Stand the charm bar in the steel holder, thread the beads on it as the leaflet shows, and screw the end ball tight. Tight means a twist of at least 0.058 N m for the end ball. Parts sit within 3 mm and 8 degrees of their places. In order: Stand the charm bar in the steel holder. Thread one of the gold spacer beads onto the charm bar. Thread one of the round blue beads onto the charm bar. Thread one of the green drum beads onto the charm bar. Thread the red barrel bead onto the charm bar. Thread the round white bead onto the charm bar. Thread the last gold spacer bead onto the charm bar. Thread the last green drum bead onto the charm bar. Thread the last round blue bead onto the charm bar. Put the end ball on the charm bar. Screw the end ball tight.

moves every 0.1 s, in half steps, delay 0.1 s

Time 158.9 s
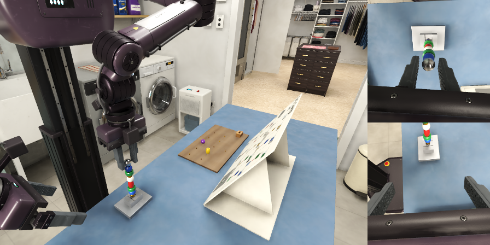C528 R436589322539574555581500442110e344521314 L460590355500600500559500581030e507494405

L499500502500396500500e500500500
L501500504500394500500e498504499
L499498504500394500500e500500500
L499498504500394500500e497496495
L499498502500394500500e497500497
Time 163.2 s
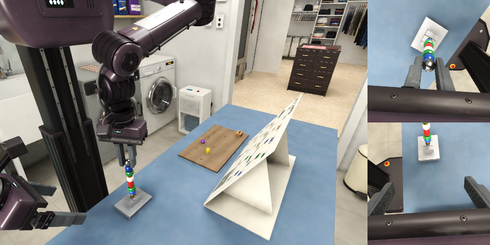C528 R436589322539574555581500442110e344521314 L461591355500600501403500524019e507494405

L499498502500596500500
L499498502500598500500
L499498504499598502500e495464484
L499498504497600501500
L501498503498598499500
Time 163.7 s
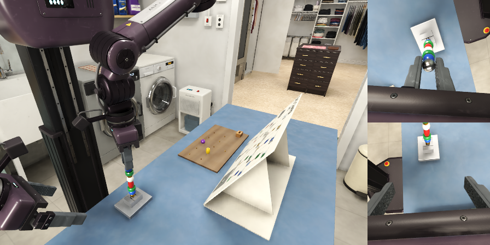C528 R436589322539574555581500442110e344521314 L460591355500600501461499592020e506485401

L501498503500598500500
L499498502500598500500e485460480
L499498504500598500500
L499498504500600500500e488478485
L499498504499600502500e494490494
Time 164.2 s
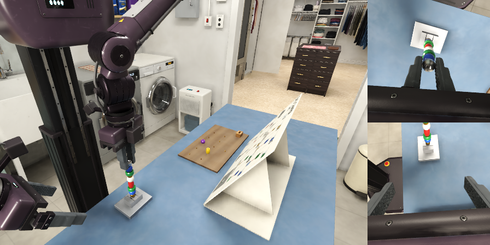C528 R436589322539574555581500442110e344521314 L460591355501600500551499586020e502475396

L499498502497598501500e499498497
Re504500499 L499498502498598499500e501506503
L499498504500598500500e499504497
Re504504499 L501498504500598500500e500502500
Re504502499 L499498502500598500500e498498499
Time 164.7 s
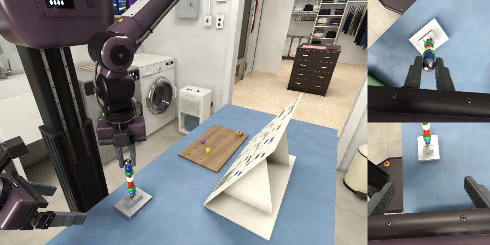C528 R436589322539574555581500442110e344521314 L460591355500600500600500510020e502474396

L499498504500596500500e499500497
Re504498495 L499498502500578500500
L499498502499556502500e499496497
L499500502499530502500
L501500504
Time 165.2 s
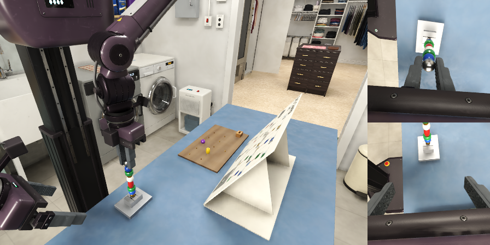C528 R436589322539574555581500442110e344521314 L460591355499600500582500442020e501473395

hold
hold
L499498502498520499500e500504500
L499498502498544499500e502510501
L499498504500568500500e499502497
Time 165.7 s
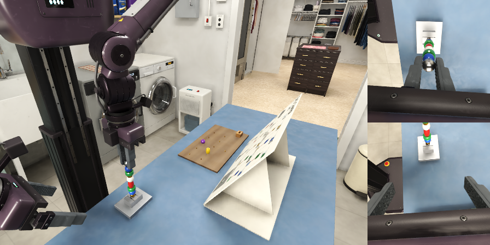C528 R436589322539574555581500442110e344521314 L460591355499600499574500433020e502474396

L499498504500588500500e499500497
L499498502500596500500e499502497
L499498502500596500500e497496495
L499498502500598500500
L499498502498594499500
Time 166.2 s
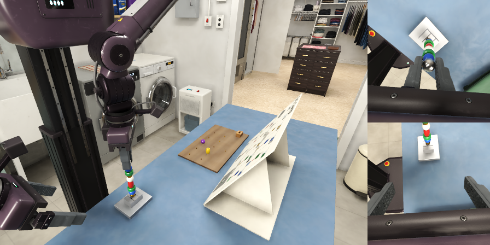C528 R436589322539574555581500442110e344521314 L460591355499600500499500400020e502474395

L499498504500578500500
L501498504500556500500
L501498504500528500500
L501498503500508500500
hold
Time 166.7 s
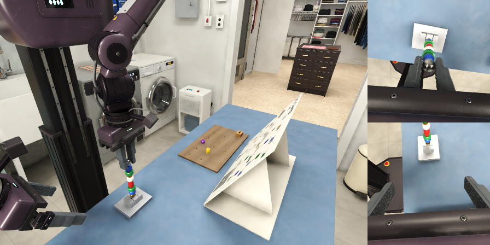C528 R436589322539574555581500442110e344521314 L460591356499600501449500414020e498467392

hold
L499498504500500500515
L497498503500500500510
hold
hold
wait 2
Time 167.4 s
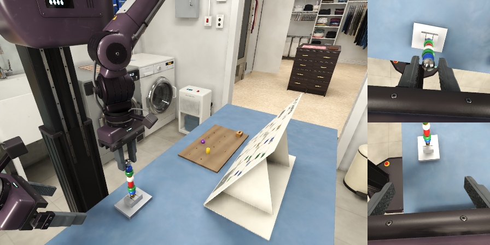C528 R436589322539574555581500442110e344521314 L460591355499600501449500414029e498467392

L501500503
hold
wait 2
L499498504500478500500
L499498504500452500500
L501500503498426499500
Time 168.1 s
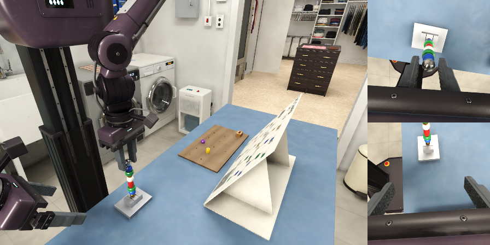C528 R436589322539574555581500442110e344521314 L460591356499600501454500411029e498468392

L501500503498404499500
L501498504500396500500
L499498504500394500500
L499500502500394500500
L499500502500394500500
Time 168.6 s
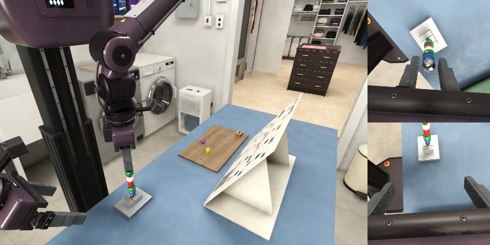C528 R436589322539574555581500442110e344521314 L460591356499600500539500408029e504477397

L499498502500394500500
L499498504501394498500
L499500504501396498500
L499500504500396500500
L499500504500394500500
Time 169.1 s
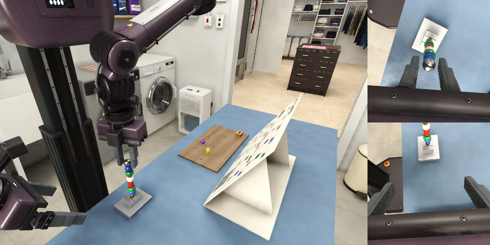C528 R436589322539574555581500442110e344521314 L460591355500600500599500483029e506488402

L501500504500394500500
L501500503500394500500e499512504
L499498502501394498500e498504499
L499498502501394498500e497502497
L499500502500394500500e498504499
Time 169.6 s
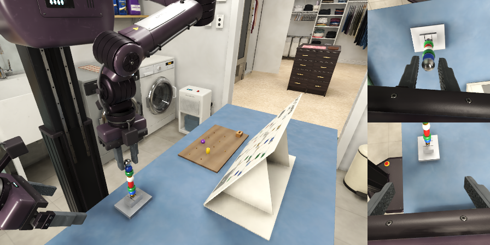C528 R436589322539574555581500442110e344521314 L460591355500600500567500574029e507494406

L499498502500394500500e500500500
L499498504500394500500e500502500
L501498504500396500500e499494496
L501498504500394500500e500500500
L499498502500394500500e497500497
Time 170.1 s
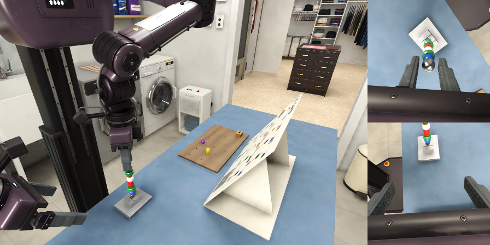C528 R436589322539574555581500442110e344521314 L460591355500600501473499596029e507494406

L499500504500394500500e499498497
L499498502500394500500e499498497
L499498504500398500500e499506502
L499498504500416500500e499498497
L499498502500440500500
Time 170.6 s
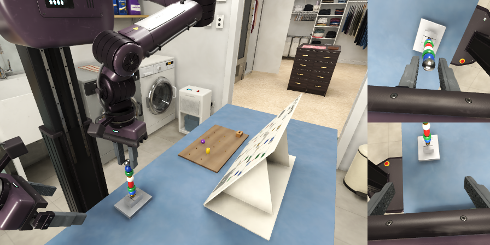C528 R436589322539574555581500442110e344521314 L460591355500600501404500530029e507494406

L499498502500468500500e497496495
hold
hold
hold
L501500504500500500497
L501500503500500500496
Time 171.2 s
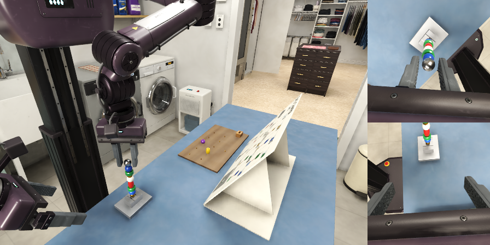C528 R436589322539574555581500442110e344521314 L460591355500600501400500502029e507494405

hold
hold
L499498504
L499498504500500500497
hold
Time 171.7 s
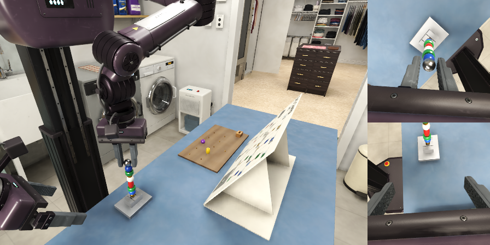C528 R436589322539574555581500442110e344521314 L461591355500600501400500502025e507494405

L499498502500500500497
hold
L499498502500500500497
hold
hold
L499500504498500499496
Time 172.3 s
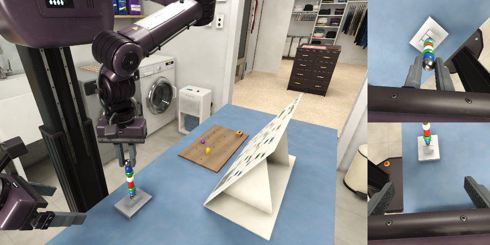C528 R436589322539574555581500442110e344521314 L461591355499600501400499501019e507494405

L499500504498500499509
hold
hold
hold
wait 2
L501498504500520500500
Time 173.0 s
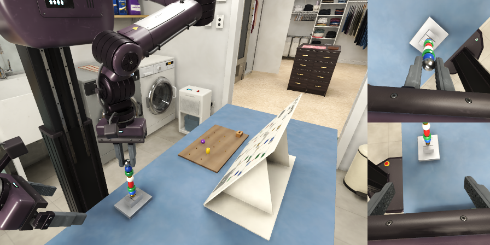C528 R436589322539574555581500442110e344521314 L460591355500600501400500501019e507494405

L499498504500546500500
L499498502500570500500
L499498502500588500500
L499498502500596500500e494466481
L499498502500598500500
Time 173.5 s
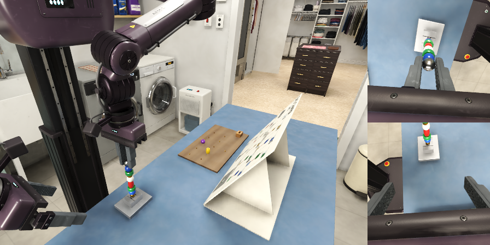C528 R436589322539574555581500442110e344521314 L460591355500600501418499557019e507490404

L499498502500600500500
L499498502497600501500e492468485
L501500504497598501500
L501500504500598500500
L501498504500598500500e482462477
